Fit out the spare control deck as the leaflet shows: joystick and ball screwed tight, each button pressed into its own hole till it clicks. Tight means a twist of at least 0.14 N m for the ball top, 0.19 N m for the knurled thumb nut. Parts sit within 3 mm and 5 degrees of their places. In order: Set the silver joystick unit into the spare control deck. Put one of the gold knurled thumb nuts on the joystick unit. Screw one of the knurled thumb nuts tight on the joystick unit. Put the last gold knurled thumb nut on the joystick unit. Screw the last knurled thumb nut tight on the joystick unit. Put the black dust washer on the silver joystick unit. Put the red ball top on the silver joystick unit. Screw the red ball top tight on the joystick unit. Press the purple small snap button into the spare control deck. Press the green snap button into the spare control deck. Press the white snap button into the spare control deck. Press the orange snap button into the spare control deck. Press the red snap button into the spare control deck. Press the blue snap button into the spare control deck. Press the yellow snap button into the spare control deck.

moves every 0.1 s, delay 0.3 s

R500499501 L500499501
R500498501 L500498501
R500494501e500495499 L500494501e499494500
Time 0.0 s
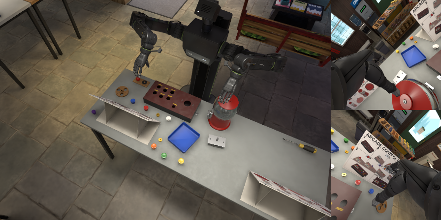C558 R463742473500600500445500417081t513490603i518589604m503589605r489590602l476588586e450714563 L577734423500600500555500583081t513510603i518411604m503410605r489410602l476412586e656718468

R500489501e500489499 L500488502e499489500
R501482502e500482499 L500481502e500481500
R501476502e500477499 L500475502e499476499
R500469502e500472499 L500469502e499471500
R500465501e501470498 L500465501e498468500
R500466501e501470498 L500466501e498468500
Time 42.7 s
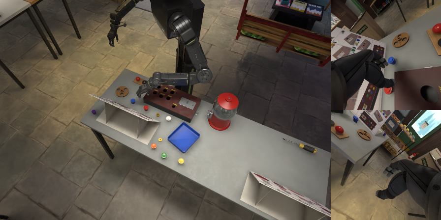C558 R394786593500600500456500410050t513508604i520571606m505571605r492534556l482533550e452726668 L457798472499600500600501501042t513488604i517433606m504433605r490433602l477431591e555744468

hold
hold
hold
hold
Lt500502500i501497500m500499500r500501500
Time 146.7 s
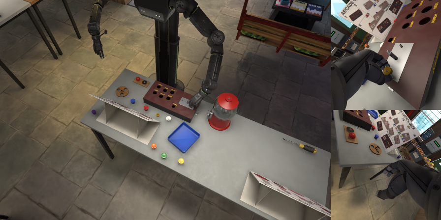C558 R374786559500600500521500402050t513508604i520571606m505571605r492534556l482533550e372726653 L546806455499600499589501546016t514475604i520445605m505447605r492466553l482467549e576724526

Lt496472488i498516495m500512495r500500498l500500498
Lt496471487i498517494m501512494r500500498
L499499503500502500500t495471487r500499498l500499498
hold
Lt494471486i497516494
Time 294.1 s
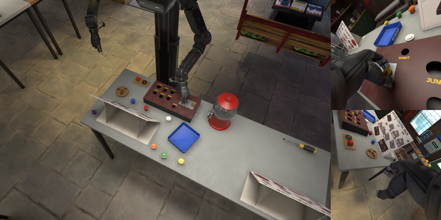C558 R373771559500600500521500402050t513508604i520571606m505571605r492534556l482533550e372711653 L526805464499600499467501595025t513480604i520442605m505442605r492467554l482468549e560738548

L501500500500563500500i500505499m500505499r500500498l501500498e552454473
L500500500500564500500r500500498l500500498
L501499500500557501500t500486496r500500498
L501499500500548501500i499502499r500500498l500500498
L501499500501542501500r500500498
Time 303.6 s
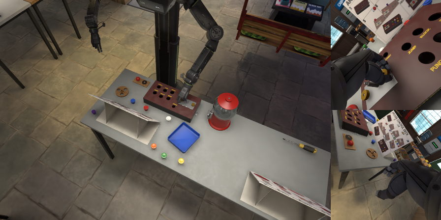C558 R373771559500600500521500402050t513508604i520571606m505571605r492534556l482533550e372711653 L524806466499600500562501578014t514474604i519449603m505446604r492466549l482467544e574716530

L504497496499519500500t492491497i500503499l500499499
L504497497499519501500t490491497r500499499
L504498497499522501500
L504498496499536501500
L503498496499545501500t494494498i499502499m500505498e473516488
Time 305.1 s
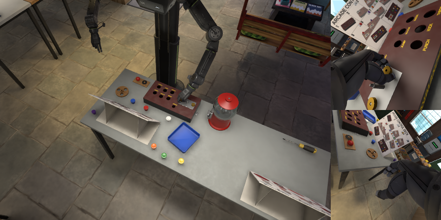C558 R373771559500600500521500402050t513508604i520571606m505571605r492534556l482533550e372711653 L527806465500600499583501555022t519477604i520444605m505441605r492464547l482465543e572714526

L498498503500483502500t500499499i500501499e505506510
L499498502500481501500t501498499i500501500
L500499501500472500500
L502499499499463499500i500500501
L504499498499453499500t498501501i500498501r500501502l500501502
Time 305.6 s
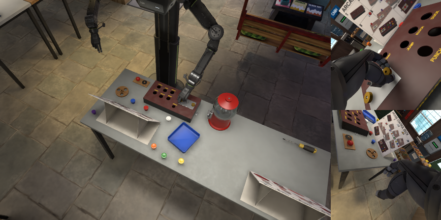C558 R373771558500600500521500402050t513508604i520571606m505571605r492534556l482533550e372711653 L526806465499600499568501574023t518478604i520445604m505441605r492464547l482465543e574710524

L507498497498443499500t496503501i500497501r500501503
L508499498498435499500t495503501i500497501l500502505
L507499499498430498500i500497500r500501505l500500503
L505499501499434498500t498502500m500499500l500500502
L503500502499452498500t498501500i500499500r500501504l500500501
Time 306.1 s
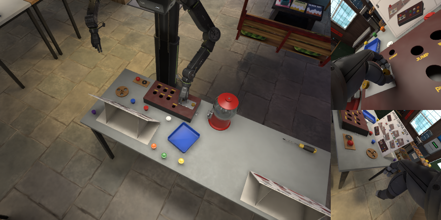C558 R373771559500600500521500402050t513508604i520571606m505571605r492534556l482533550e372711653 L524806465499600500522501598024t516479604i520443605m505441605r492465549l482466544e572726539

Ll501501502
L500500502500488499500l501501502
hold
Lr500500501l500500501
Ll500500501
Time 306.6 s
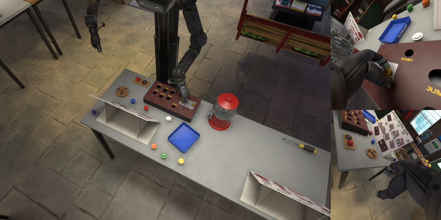C558 R373771559500600500521500402050t513508604i520571606m505571605r492534556l482533550e372711653 L526805464501600498456502590028t513481604i520441605m505440605r492467555l482467548e554742550

L500500501500501500500t500496500i500504500m500504500
L500500501500503500500t500495500i500505500m500505500
L501500500500511500500t500495500i500505500
L501500500500529500500t500501500i500504500m500505500
L501500500500548500500t500495499i500501500m500501500e547470488
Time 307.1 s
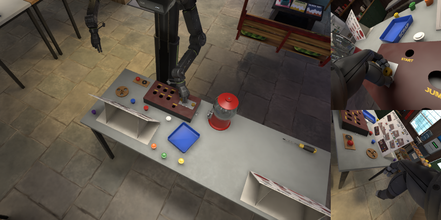C558 R373771559500600500521500402050t513508604i520571606m505571605r492534556l482533550e372711653 L526805465501600499455502589025t513480604i520443605m505442605r492467556l482467550e553743550

L501500501500561500500t501489497i500503499m500503498r500500498l500500498
L501499502500565501500t501483495i499505498m500504497
L502499501500559501500t500485495r500500497l501500498
L503499501500551502500t499486496i499505499m500507498l501500498
L503498500500545502500t498488497i500503499m500508498r500500498
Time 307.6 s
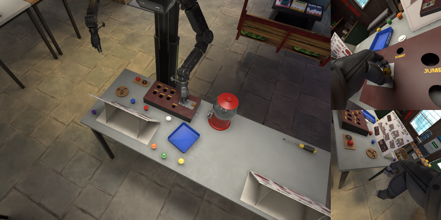C558 R373771559500600500521500402050t513508604i520571606m505571605r492534556l482533550e372711653 L525806465501600499502501600018t514477604i520447605m505445605r492467555l482467549e563736547

L505498499500538501500t497488497r500500498l500500498
L509497497499531500500t497489497i500502500r500500498l500500498
L511497495499525499500m499506498r500500498
L510497495498523499500t498489497i500502500r500500498l500499498
L507497496499523500500t495491497r500500498
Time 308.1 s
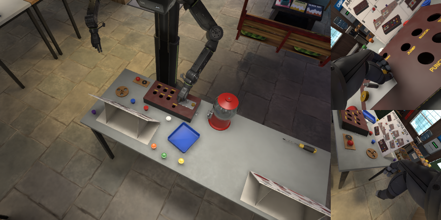C558 R373771559500600500521500402050t513508604i520571606m505571605r492534556l482533550e372711653 L524806466499600500563501577009t516472603i519452603m506448604r492467551l483467546e574717530

L506497496499524501500t493495499i500501500m500505499r500499498
L505497496500533501500t492498500i500499500m500504499l500499499
L505498496500546501500t494500500
L504498497499543502500t494501500i500499500m500503499r499500501l500500501
L503498497499527502500t493503501i500499500m500503499r499500503l501502502
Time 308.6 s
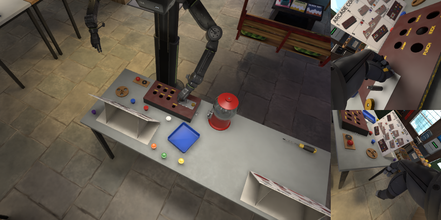C558 R373771559500600500521500402050t513508604i520571606m505571605r492534556l482533550e372711653 L525806466500600500584500554007t522468603i520451605m505446605r492466548l482466544e573714526

L503498497499497501500t492511502i500493501m500496500r499498505l500501504
L503499497500468500500t492512502i500492501m500495500r500500506l500501503
L503499498500457500500t490511501i500492500m500494499
L500499501500460501500t491506500m500497500l500500501
L499499502499468501500t494503500l500500501
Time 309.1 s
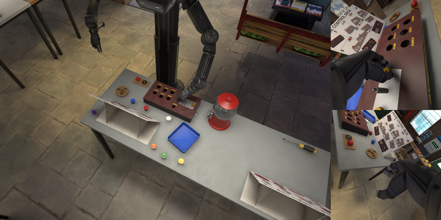C558 R373771558500600500521500402050t513508604i520571606m505571605r492534556l482533550e372711653 L526806465499600499597501523018t522476604i520445606m505444606r491465552l482467546e567719524

L499499502499474501500t498500500i500501500l500500501
L499499502499477501500t501499500l500500501
L498499502500479502500t502498500l500500501
L497499503500477502500l501500501
L496499502500470502500l501500501
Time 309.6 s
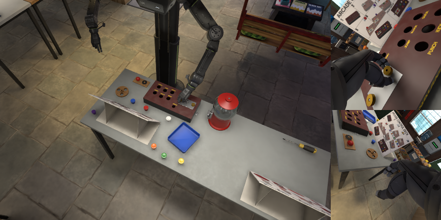C558 R373771559500600500521500402050t513508604i520571606m505571605r492534556l482533550e372711653 L527806464500600499576500565030t511483605i520440605m505440606r492466555l482467548e573713526

L499499501499462500500
L504499498498453499500t502499499l500500501e486557555
L507499497498443499500
L509499497498435499500
L509499499499430499500t499501501
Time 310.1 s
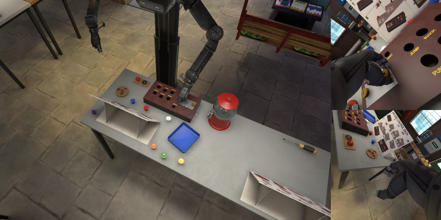C558 R374771559500600500521500402050t513508604i520571606m505571605r492534556l482533550e372711653 L524806465498600500548501587028t512481605i520441605m505440606r492466555l482467549e575717531

L507499501499434498500t499498501i500504500m500505500
Lt499496500i500505500
L503500503500482498500t500494500i500505500m500506500
L502501503500516499500t500497499i499501499m500501499e517490498
L502501502500543500500t501493498i499501499m500502498r500500499l500500499
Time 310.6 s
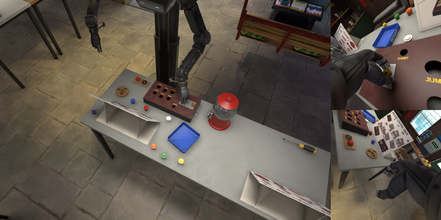C558 R373771559500600500521500402050t513508604i520571606m505571605r492534556l482533550e372711653 L525805464500600498470501595026t513481605i520442605m505442606r492466555l482467550e559739549

L502501502500560500500t501489497i499503499m500504498r500500497l500500498
L502500501500565500500t500485496i499505499m500506498l501500498
L502499501500559500500l501499498
L502499500500551501500i500504499m500508498r500500498l501499498
L502499500501545501500r500500498
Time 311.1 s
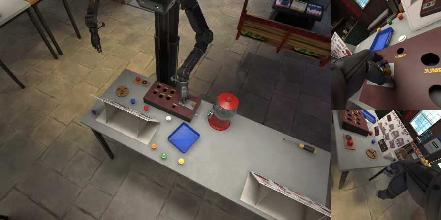C558 R373771559500600500521500402050t513508604i520571606m505571605r492534556l482533550e372711653 L525806465501600498502502600018t514477604i519447604m505445605r492466554l482467549e563737548

L504498499501538501500r500500498l500500498
L509498497500531500500m499506498r500500498l500500498e500462461
L511498496499526500500r500500498
L509497495498525500500t497488497i500502500m499507498r500500498l500500498
L506497496499525500500t493490497m500507498r500499498
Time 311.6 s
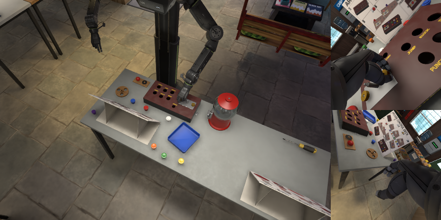C558 R373771559500600500521500402050t513508604i520571606m505571605r492534556l482533550e372711653 L524806466499600500563501577013t514475604i519451603m506447605r492466551l482466546e574717530

L505498496499529501500t491491497i499504499m500509496l500499499
L504498496500540501500t489492497
L504498496499548502500t494495498i500502499m499506497
L504498496499538502500t498498500i500501500m499502500l500501500
L503498495499516502500t500501500i500499500m500499500
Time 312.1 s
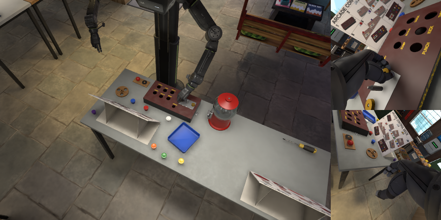C558 R373771559500600500521500402050t513508604i520571606m505571605r492534556l482533550e372711653 L525806466500600500586500551011t520472603i519450604m506446605r492465548l482466543e572715527

L503499496499484501500t498502500i500499500m500499500
L503499497500462500500t497503500i500499500m500498500
L502498499499457500500t496503500i500499499m500497500
L501498500499464501500t495505500i499497499m500495500r500500502l500500501e518481501
L500498500499472502500t492506501i499496500m500495500r500500503
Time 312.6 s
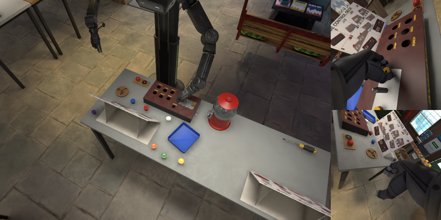C558 R373771558500600500521500402050t513508604i520571606m505571605r492534556l482533550e372711653 L526806465499600500596501528016t524474603i520447605m506445605r492465548l482467543e567720525

L500499500499476501500t491506501i499496501m500498500r500501503l501501504
L500499502500478501500t494503501r500501505
L498498503500479501500t498500500i500499500m500501500
L497499503500476502500t499500500r500499503
L497499502500469502500r500500502l500500502
